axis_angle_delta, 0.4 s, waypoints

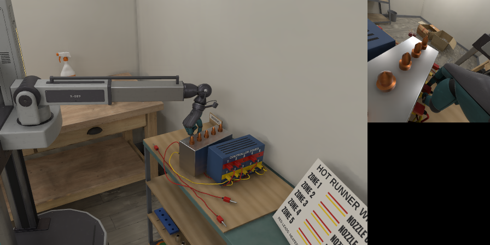R 798 -90 967, 20 -10 -97, -85 -51 -13, 0, tips 15 36 120, 16 68 123, 7 32 70, -8 28 64, -17 30 56. Base. Camera 516 -1583 1884, 13 87 -48, 99 -14 1

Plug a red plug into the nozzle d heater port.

position: -1.0 1.6 1.6; rotation: -0.06 -0.02 1.00 0.5; gripper: 0.8; thumb: 0.0 -0.8 0.1; index: -0.1 0.2 0.0; middle: 0.0 0.2 1.1; ring: -0.1 0.1 1.0; little: 0.0 0.0 0.8
base: 0.0 0.0 0.0
